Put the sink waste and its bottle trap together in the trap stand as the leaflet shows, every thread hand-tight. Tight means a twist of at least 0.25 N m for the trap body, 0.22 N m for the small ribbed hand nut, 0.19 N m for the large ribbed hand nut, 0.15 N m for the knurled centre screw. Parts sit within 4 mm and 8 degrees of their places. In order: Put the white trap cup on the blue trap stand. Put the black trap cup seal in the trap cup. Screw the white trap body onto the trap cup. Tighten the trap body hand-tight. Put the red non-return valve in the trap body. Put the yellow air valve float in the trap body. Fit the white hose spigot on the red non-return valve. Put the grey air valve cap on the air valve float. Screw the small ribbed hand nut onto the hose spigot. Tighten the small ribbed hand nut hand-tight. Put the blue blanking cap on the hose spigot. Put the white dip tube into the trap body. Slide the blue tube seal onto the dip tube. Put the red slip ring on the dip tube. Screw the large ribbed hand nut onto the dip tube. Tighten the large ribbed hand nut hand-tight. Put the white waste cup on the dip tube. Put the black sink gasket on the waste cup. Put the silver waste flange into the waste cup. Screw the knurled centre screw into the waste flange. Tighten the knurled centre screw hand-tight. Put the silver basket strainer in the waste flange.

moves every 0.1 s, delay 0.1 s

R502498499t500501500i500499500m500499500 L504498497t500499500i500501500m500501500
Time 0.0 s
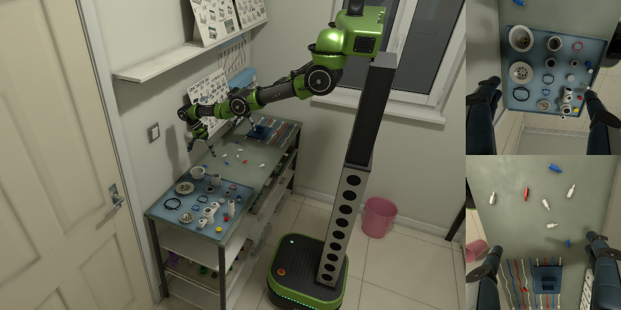C534 R523749702500600500409500541126t500425646i512574647m488574647e576664665 L461730600500600500591499459126t500575645i512426647m488426647e516644567

R501499499501500501500t500509500i500491500m500491500 L501501492t500491500i500509500m500509500
Rt500512500i500488500m500488500 L501502490501500501500t500488500i500512500m500512500e498503496
Rt500511500i500489500m500489500 Lt500489500i500511500m500511500e499505495
R501499499501500501500t500510499i500490499m500490499 Lt500489500i500511500m500511500e502508497
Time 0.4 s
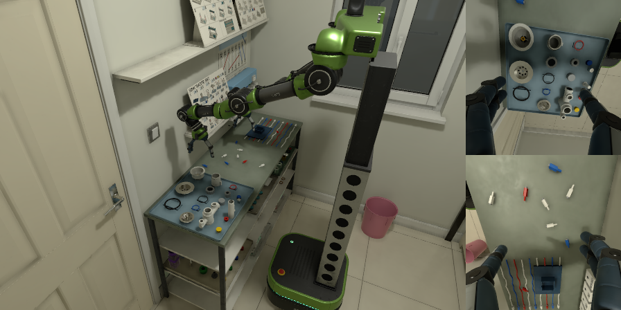C534 R523750702499600501409499541112t500435646i512564647m488564647e577665664 L461731598500600500591500459112t500566646i512436647m488436647e516643567

Rt500511500i500489500m500489500 Lt500489500i500511500m500511500e499501499
Rt500511500i500489500m500489500 Lt500489500i500511500m500511500e498498501
Rt500512500i500488500m500488500 Lt500489500i500511500m500511500e497497501
Rt500511500i500489500m500489500 L503498498t500489500i500511500m500511500e496496501
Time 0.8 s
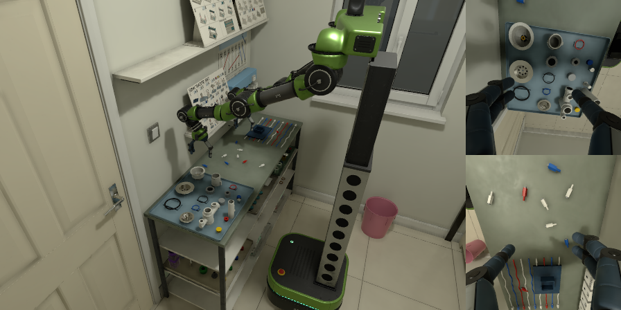C534 R523750702498600501409498541087t500447646i512551647m488551647e577665664 L461731598500600500591500459087t500553646i512448647m488448647e517645566

Rt500503500i500498500m500498500 Lt500489500i500511500m500511500e497496502
Rt500515498i500489499m500489499 Lt500489500i500511500m500511500
R502498498t500502500i500498500m500498500 Lt500489500i500512500m500512500
Rt500514498i500489499m500489499 Lt500488500i500512500m500512500
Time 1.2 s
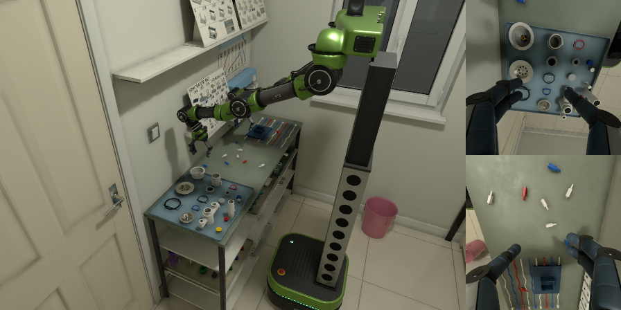C534 R523750702498600501409498541065t500459645i512542647m488542647e577665664 L461732598500600500591500459062t500540646i512461647m488461647e517646566

Rt500497500i500501500m500501500 Lt500488500i500512500m500512500
Rt500497500 Lt500487500i500512500m500512500
Rt500494501 Lt500493498i500506499m500506499
Lt500497500i500502500m500502500
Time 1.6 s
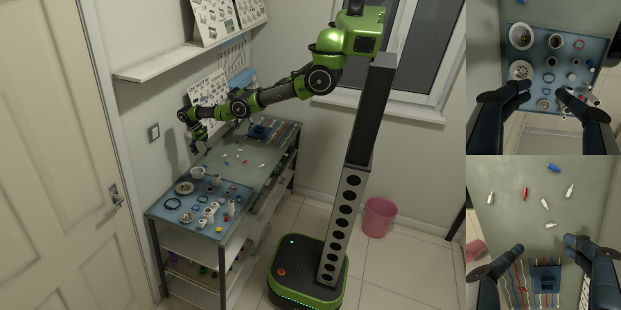C534 R523750702498600501409498541063t500460645i512540646m488540646e577665664 L461731598500600500591500459033t500525646i512475647m488475647e517646566

Lt500494498i500505499m500505499
R501504492501496503500 L498502491501501501500t500500501i500501500m500501500
R500511483502490507500 L492509481503501504500t500496499i500504499m500504499
R494511468503478511500 L485517463505502506500t500501501i500501500m500501500
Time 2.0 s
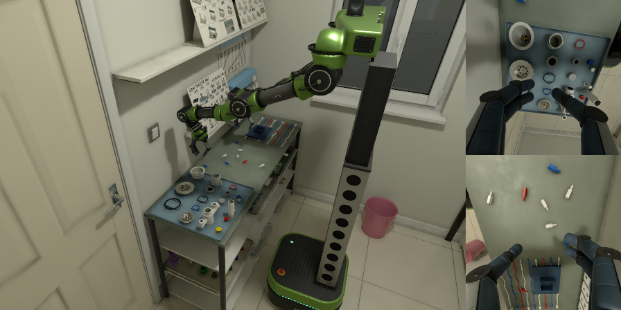C534 R523750702497600502408497539066t500458646i512541646m488541646e578666663 L460732597499600501591501459027t500522645i512478646m488478646e517646566

R485505454504465515500 L481525444506504508500
R477493442504455515500 L482529429506505508500
R472483436504450513500 L486531420505505508500
R470473435504447509500 L493530417503506508500
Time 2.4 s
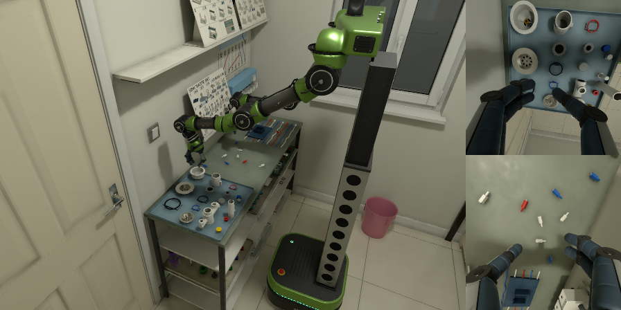C534 R517752688482598501402482503066t500458646i512541646m488541646e586677652 L454740581492599507589510456026t500522646i512479646m488479646e519656556

R471467435505446506500 L499528416502506508500
R473463435505446502500 L507526416501506507500
R475459435505446499500 L514523416500506506500
R478456434506446496500 L522520417499506504500
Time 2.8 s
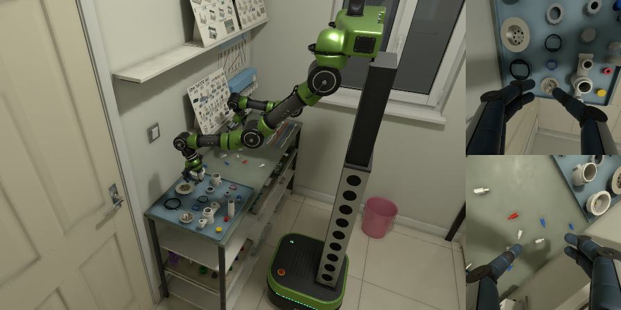C534 R507742667477597494418477447066t500458646i512541646m488541646e590682640 L452749555485598511585519451026t500522646i512479646m488479646e527669541

R481453434508446494500 L529518418499506504500
R485450433509447492500 L536516420498506503500
R489449434511447491500 L542513423498506502500
R494452442511453490500 L548510427497506501500
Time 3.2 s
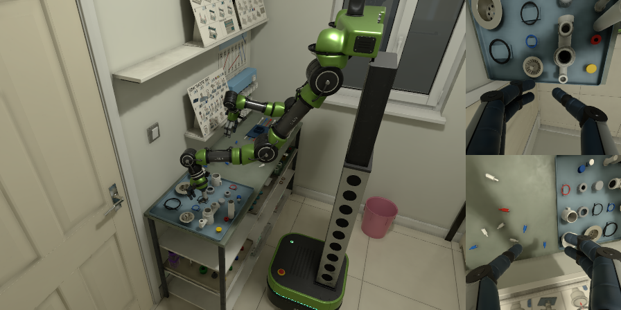C534 R502729649487599491454486412066t500458646i512541646m488541646e587681631 L459755532482598512581521446026t500522646i512479646m488479646e540680530

R498459453510462491500 L554507430496505500500
R501471469507475494500 L559505434496505500500
R502484483504486497500 L564502439495505499500
L568499444495505498500
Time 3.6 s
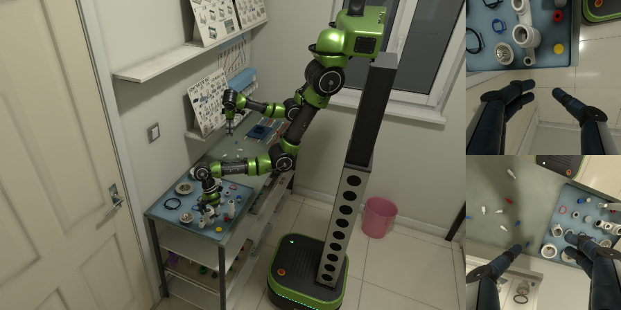C534 R500715632499600500499500400066t500458646i512541646m488541646e584679623 L477758506482598510577520440026t500522646i512479646m488479646e556688523

L572496448495505496500
L575492453495504495500
L577490458495504495500
R501499500 L580487464495503494500
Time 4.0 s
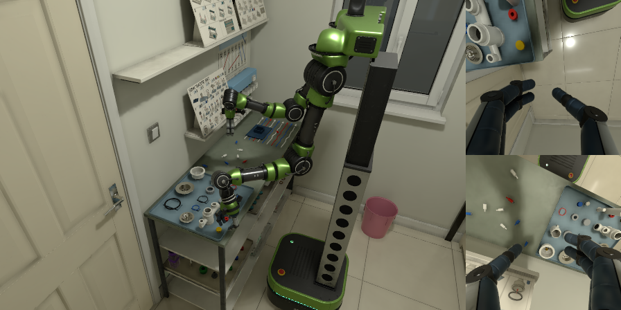C534 R500714631500600500502500400066t500458646i512541646m488541646e584679622 L499757489486599506574515435026t500522646i512479646m488479646e574692522

L582484469496503493500
L583481475496503492500
L583478480496503492500
L575479486496502492500
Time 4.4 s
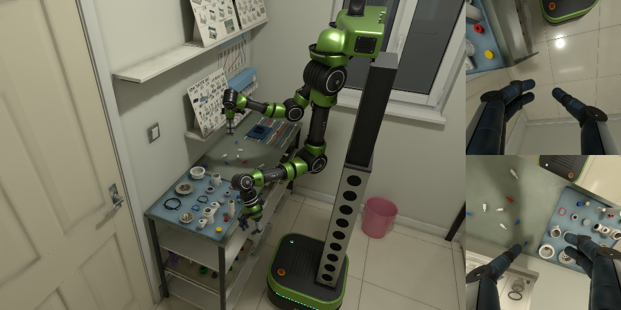C534 R500714631500600500502500400066t500458646i512541646m488541646e584679622 L524752479493600503573507432026t500522646i512479646m488479646e591693527

L562481492497501493500
L542486496498501495500
L524492498
hold
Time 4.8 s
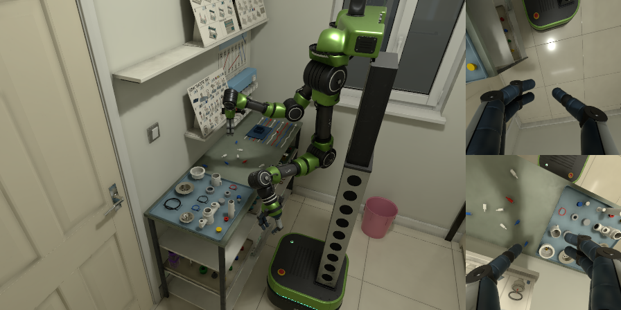C534 R500714631500600500502500400066t500458646i512541646m488541646e584679622 L542747476499600500572501431026t500522646i512479646m488479646e602692535

hold
hold
hold
hold
hold
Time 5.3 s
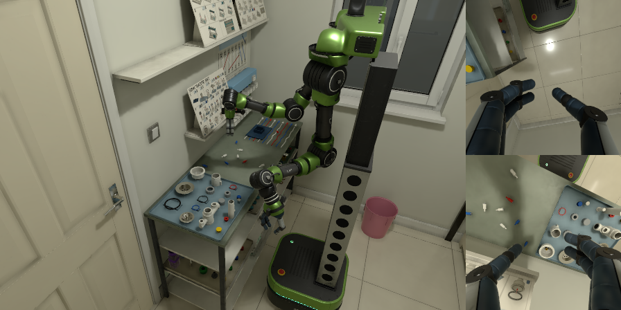C534 R500714631500600500502500400066t500458646i512541646m488541646e584679622 L544746476500600500572500430026t500522646i512479646m488479646e603692536

R502499501
R503499501 L502498501
hold
hold
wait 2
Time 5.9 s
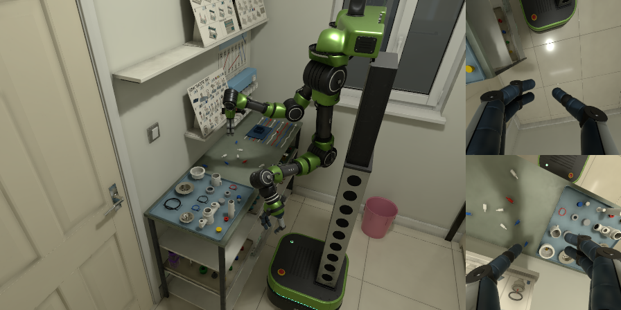C534 R500714631500600500502500400066t500458646i512541646m488541646e584679622 L544746476500600500572500430026t500522646i512479646m488479646e603692536

B502505499
B506516496
B511530493
R497500496500500499500 B514541491
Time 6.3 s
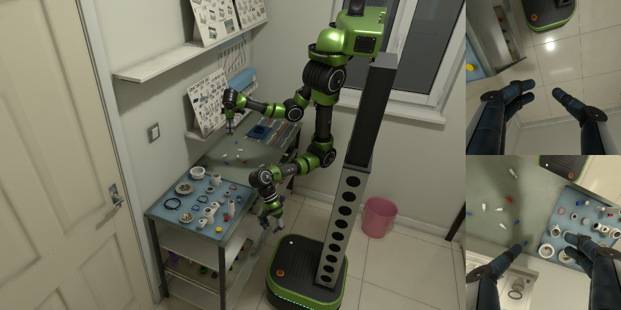C534 R499714630499600500501500400066t500458646i512541646m488541646e582679620 L542745474500600499571500430026t500522646i512479646m488479646e601692534

B517548490
B518549489
B517546490
B513537492
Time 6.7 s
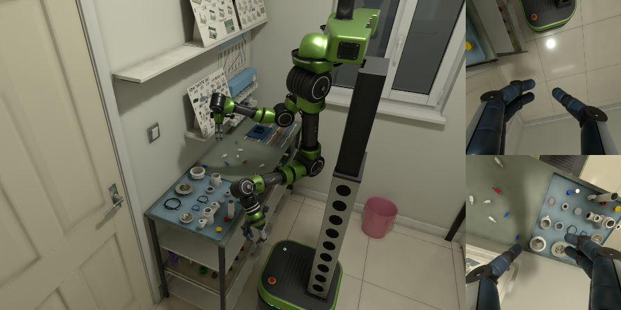C534 R484714616501600500498500400066t500458646i512541646m488541646e569679607 L522746460501600500569500427026t500522646i512479646m488479646e586692520

B508524494
B503509497
L506497504
hold
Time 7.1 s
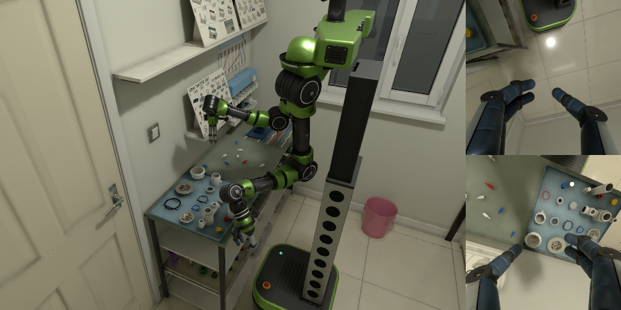C534 R478714612501600500497500400066t500458646i512541646m488541646e563680600 L515746455501600500568500427026t500522646i512479646m488479646e578692513

hold
hold
hold
hold
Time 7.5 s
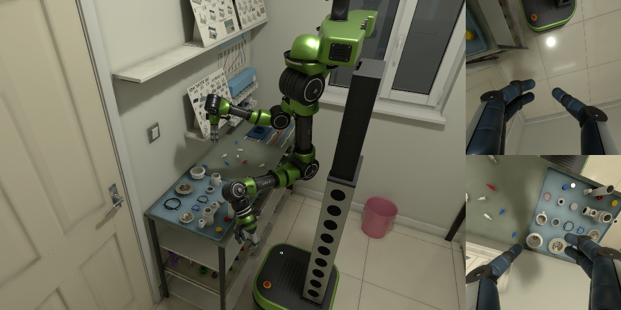C534 R480714613500600500497500400066t500458646i512541646m488541646e562679600 L516746456500600500568500427026t500522646i512479646m488479646e577692513

R502499500
hold
hold
hold
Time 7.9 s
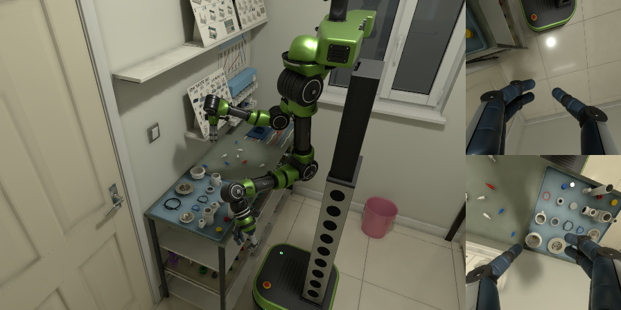C534 R479714613500600500497500400066t500458646i512541646m488541646e562679600 L515746455500600500568500427026t500522646i512479646m488479646e577692513

hold
hold
hold
R502502500 L501502500
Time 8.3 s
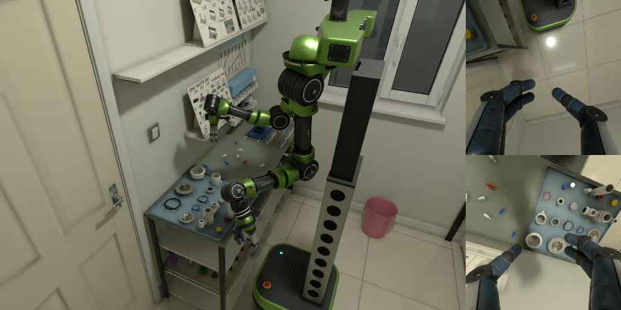C534 R479714613500600500497500400066t500458646i512541646m488541646e562679600 L515746456500600500568500427026t500522646i512479646m488479646e577692513

R502506501e500507500 L502506501e500507500
R502512501e500513500 L502512501e500514500
R502519501e499520500 L502518501e500521500
R501524501e499524500 L501524500e500525500
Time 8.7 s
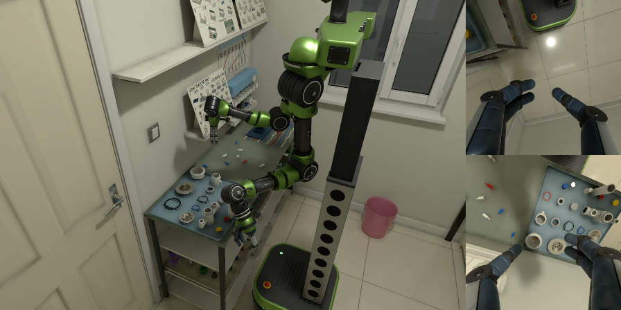C534 R479716613500600500497500400066t500458646i512541646m488541646e562681600 L515748456500600500568500427026t500522646i512479646m488479646e577693513

R501530500e500527500 L501530500e500527500
R501533500e501528500 L501533500e500528500
R502531500e500528500 L501531500e500528500
R502529500e500528500 L502529500e500528500
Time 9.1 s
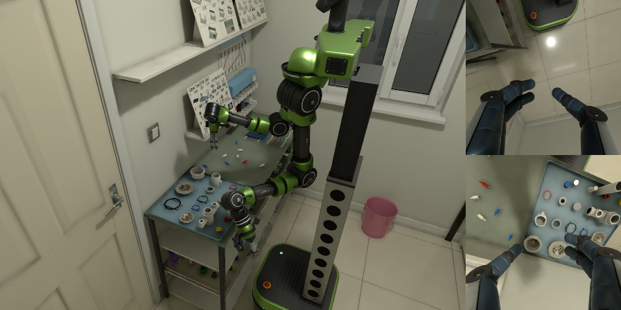C534 R479726613501600500497500400066t500458646i512541646m488541646e562689600 L515758456500600500568500427026t500522646i512479646m488479646e577701513

R502528500e500528500 L502528500e500528500
R501528501e500528500 L501528500e500528500
R501527501e499528500 L501527501e500528499
R501528501e499528500 L501528501e500529499
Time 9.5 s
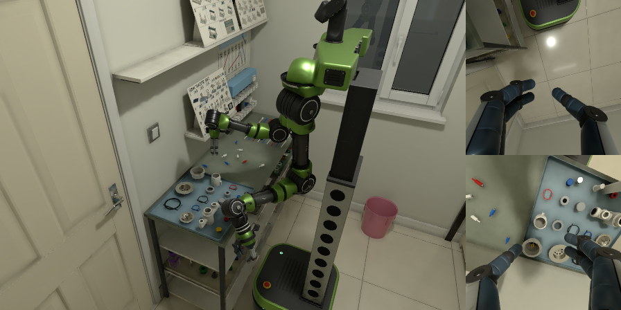C534 R479735613500600500497500400066t500458646i512541646m488541646e563698600 L515767455500600500568500427026t500522646i512479646m488479646e577710513

R501527500e499528500 L501527500e500529500
R501528500e499528500 L501528500e500529500
R502527500e499528500 L501527500e500529500
R502528500e500528500 L501528500e500529500
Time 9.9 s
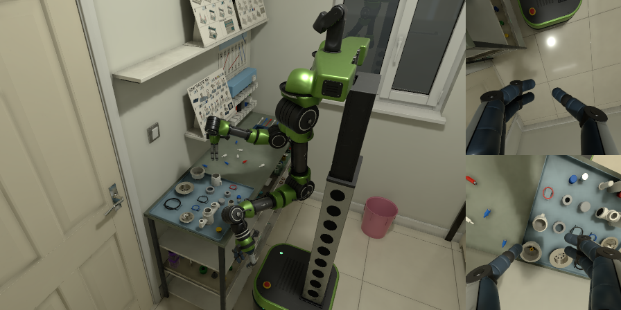C534 R479743613500600500497500400066t500458646i512541646m488541646e563707600 L515775455500600500568500427026t500522646i512479646m488479646e577719513

R502528500e500528500 L501528500e500529500
R501527501e499528500 L501527500e500529500
R501527501e499528500 L501527500e500529500
R501528501e499528500 L501528501e500529500
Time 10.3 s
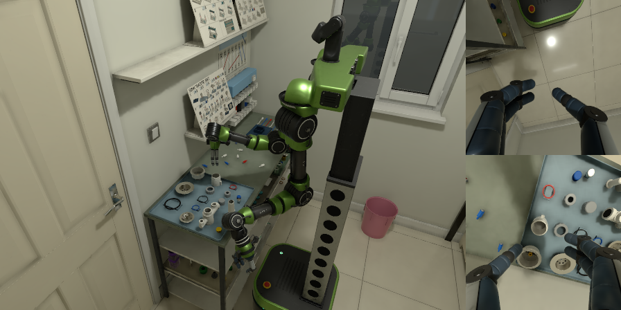C534 R479753613500600500497500400066t500458646i512541646m488541646e563716600 L515785455500600500568500427026t500522646i512479646m488479646e577728513

R501528500e499528500 L501528501e500529500
R501528500e499528500 L501528501e500529500
R501528500e500528500 L502528500e500529500
R501527500e499528500 L501527500e500529500
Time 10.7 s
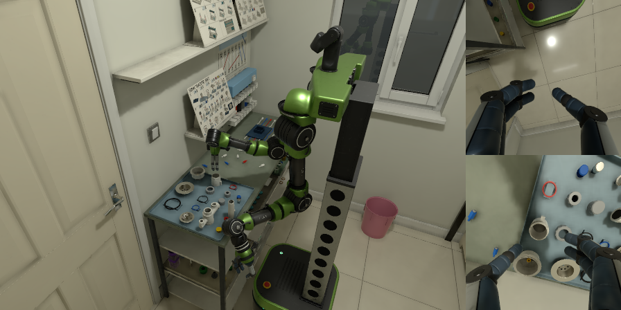C534 R479762613500600500497500400066t500458646i512541646m488541646e563725600 L515794456500600500568500427026t500522646i512479646m488479646e577737513

R502527500e500528500 L501527500e500529500
R502525500e499528500 L501525500e500529500
R502521501e498527500 L501521500e500528500
R501515501e498520500 L501515500e500521500
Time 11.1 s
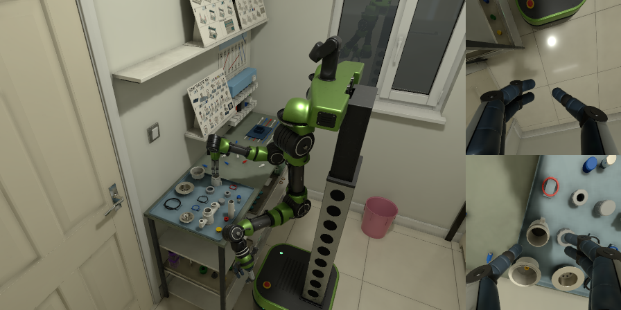C534 R479771613500600500497500400066t500458646i512541646m488541646e563734600 L515802456500600500568500427026t500522646i512479646m488479646e577746513

Le500513500
hold
hold
hold
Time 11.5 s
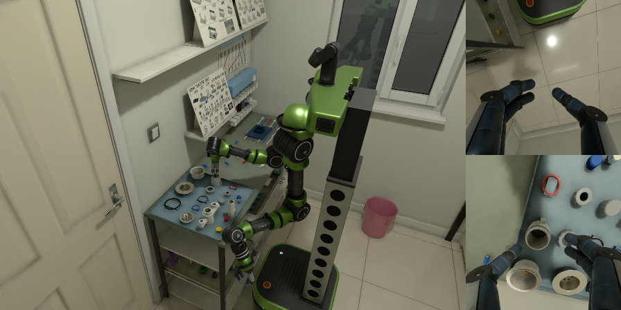C534 R479773613500600500497500400066t500458646i512541646m488541646e562739600 L515805455500600500568500427026t500522646i512479646m488479646e577751513

hold
R500508506
R499516512
R499526513
R500531509
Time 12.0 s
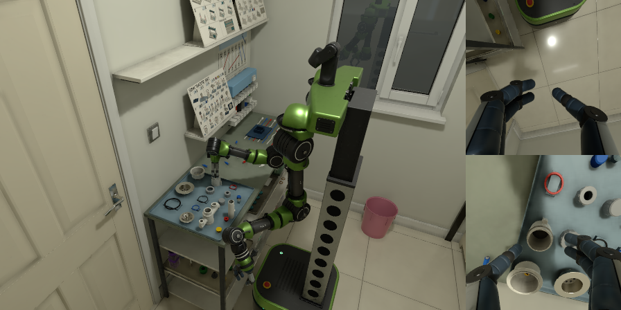C534 R479776615501600500497500400066t500458646i512541646m488541646e562739600 L515805455500600500568500427026t500522646i512479646m488479646e577752513

R500532505
R501528502
R501519500
hold
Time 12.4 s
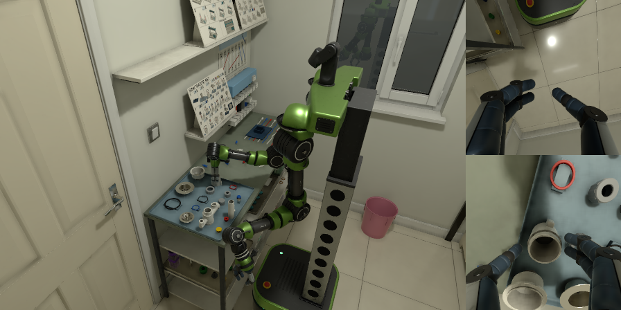C534 R478785617501600500496500400066t500458646i512541646m488541646e563740601 L515805455500600500568500427026t500522646i512479646m488479646e577752513

hold
hold
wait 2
Rt500505500i500495500m500495500
hold
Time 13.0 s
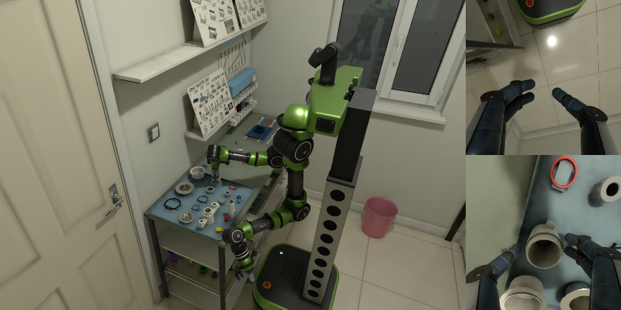C534 R479787616500600500497500400066t500458646i512541646m488541646e564740601 L515805455500600500568500427026t500522646i512479646m488479646e577752513

Rt500505500i500495500m500495500
Rt500505500i500495500m500495500
Rt500505500i500495500m500495500
Rt500505500i500495500m500495500
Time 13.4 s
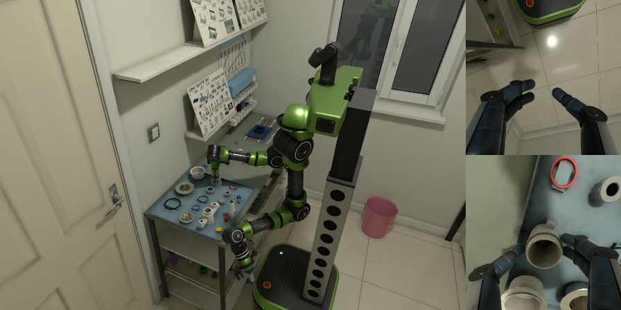C534 R479787616500600500497500400054t500464646i512535646m488535646e564740601 L515805455500600500568500427026t500522646i512479646m488479646e577752513

Rt500505500i500495500m500499500
Rt500501500i500499500
Rt500507498i500495499m500494499
R501500501t500513496i500491498m500489498
Rt500517495i500487497m500486497
hold
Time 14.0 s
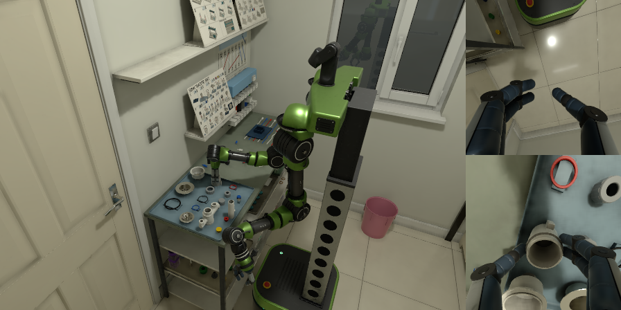C534 R479787616500600500497500400048t500468645i512532646m488533646e564740601 L515805455500600500568500427026t500522646i512479646m488479646e577752513

Ri500486497m500485497
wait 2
R502488500
R503477503
R510463518
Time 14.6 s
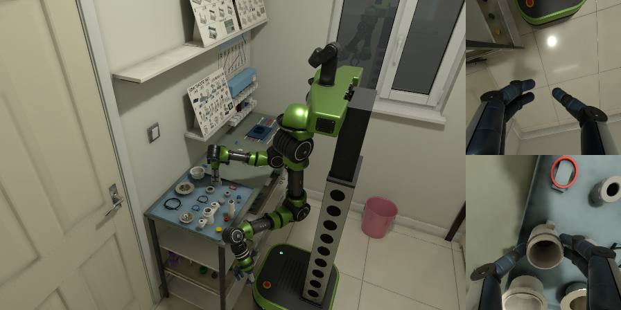C534 R479787617500600500497500400047t500469645i512532646m488533646e564740601 L515805455500600500568500427026t500522646i512479646m488479646e577752513

R518457536500501501500
R529465558500502500500
R536478572500502500500
R541489582500503500500
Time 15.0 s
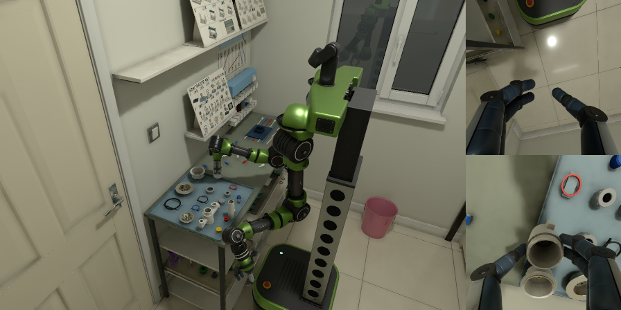C534 R483776625500600500496500400047t500469645i512532646m488533646e566741604 L515805455500600500568500427026t500522646i512479646m488479646e577752513

R543494585500503500500
R544495586500504500500
R544495586500504500500
R544496586500504500500
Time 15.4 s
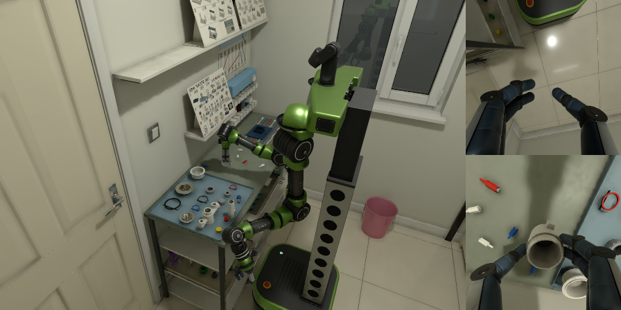C534 R495773651500600499493499400047t500469645i512532646m488533646e573744613 L515805456500600500568500427026t500522646i512479646m488479646e577752513

R543496586500504500500
R543496586501504500500
R543496586501503500500
R543496586501502500500
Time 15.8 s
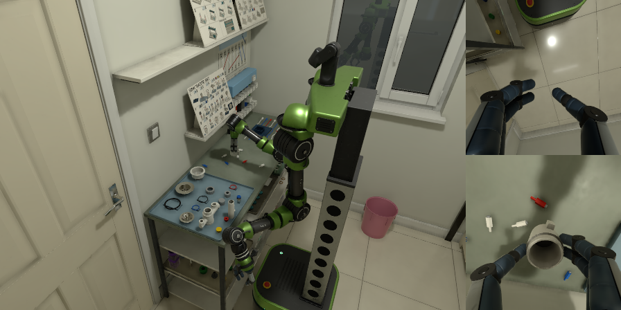C534 R509772678500600498488498401047t500469645i512532646m488533646e578745622 L515805456500600500568500427026t500522646i512479646m488479646e577752513

R544496586501502500500
R544496586
R544496586
R543496586501500500500
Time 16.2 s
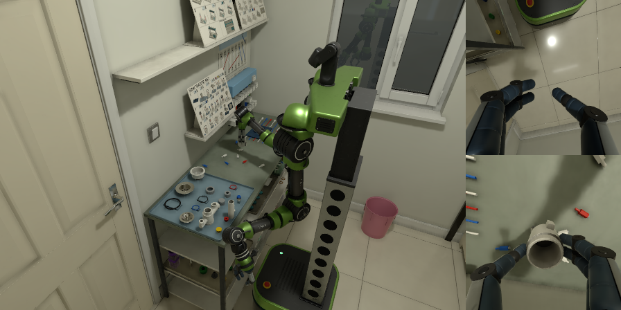C534 R522771705500600498486498401047t500469645i512532646m488533646e580742633 L515805456500600500568500427026t500522646i512479646m488479646e577752513

R543495586501499501500
R543495585500498501500
R543495585500497501500
R543495585501496500500
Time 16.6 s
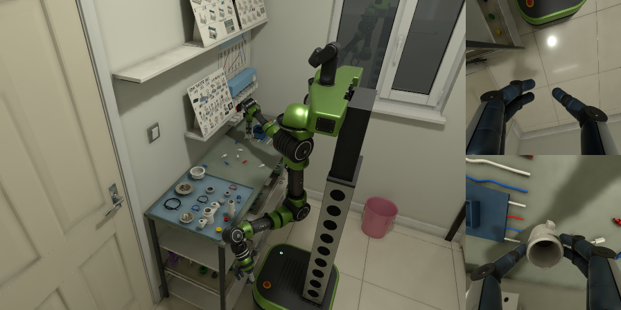C534 R536770733499600498487498401047t500469645i512532646m488533646e581736647 L515805456500600500568500427026t500522646i512479646m488479646e577752513

R543495585501495500500
R542497583501495500500
R539500578501495501500
R530508559501496501500
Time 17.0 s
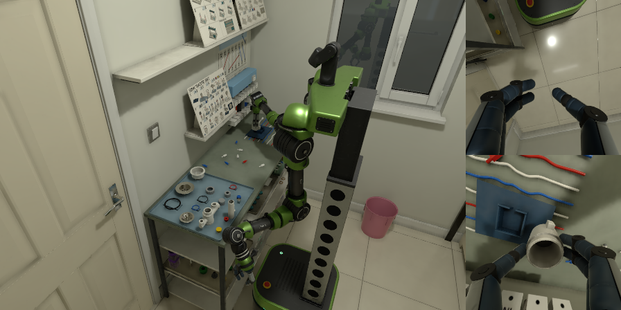C534 R549769760500600497491497400047t500469645i512532646m488533646e583723665 L515805456500600500568500427026t500522646i512479646m488479646e577752513

R519516537
R509516517
hold
hold
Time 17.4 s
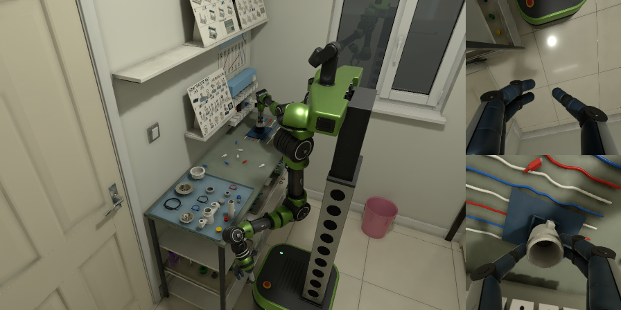C534 R557773775499600497495497400047t500469645i512532646m488533646e585708678 L515805456500600500568500427026t500522646i512479646m488479646e577752513

hold
hold
R500499498
hold
R500500498501500500500
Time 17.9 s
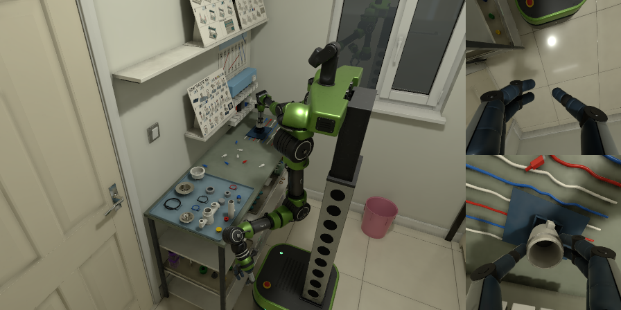C534 R557775776499600498495498400047t500469645i512532646m488533646e585708678 L515805456500600500568500427026t500522646i512479646m488479646e577752513

R500501497
R500503497501501500500
R500504496
R500504496500502500500
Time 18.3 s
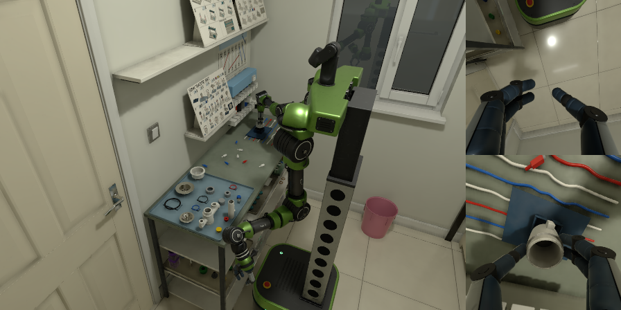C534 R557775776499600499495499400047t500469645i512532646m488533646e585709678 L515805456500600500568500427026t500522646i512479646m488479646e577752513

R500504496
R500504497
R500504498
R500504498
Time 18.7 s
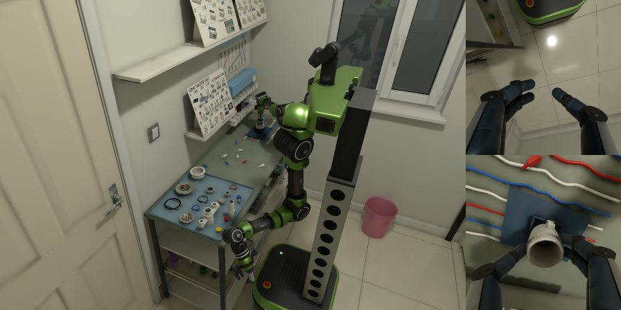C534 R557777775499600499493499400047t500469645i512532646m488533646e585709677 L515805456500600500568500427026t500522646i512479646m488479646e577752513

R500504498
R500505498
R500505498
R501505499
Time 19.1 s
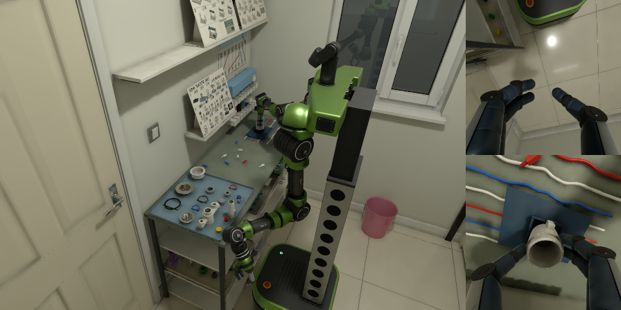C534 R557779775499600499493499400047t500469645i512532646m488533646e585709678 L515805456500600500568500427026t500522646i512479646m488479646e577752513

R501505499
R501506499
R500506498
R500506498
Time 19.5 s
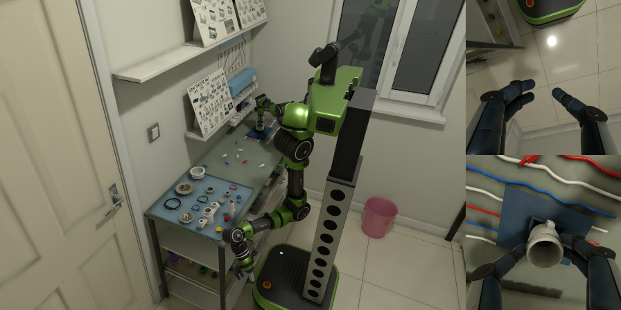C534 R557781775499600499493499400047t500468645i512532646m488533646e585707678 L515805456500600500568500427026t500522646i512479646m488479646e577752513

R500506498501500501500
R500506498
R501506498
R501506498
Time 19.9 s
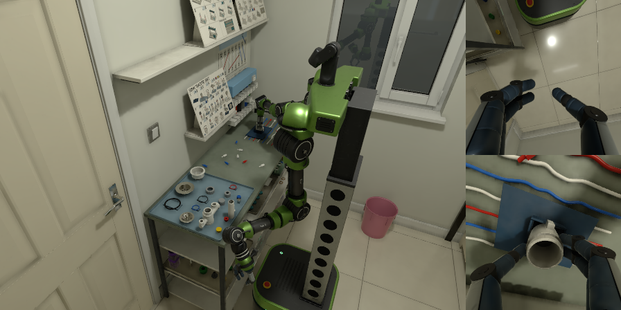C534 R557784775499600499493499400047t500468645i512532646m488533646e585707679 L515805456500600500568500427026t500522646i512479646m488479646e577752513

R501506498
hold
hold
R501498498t500515497
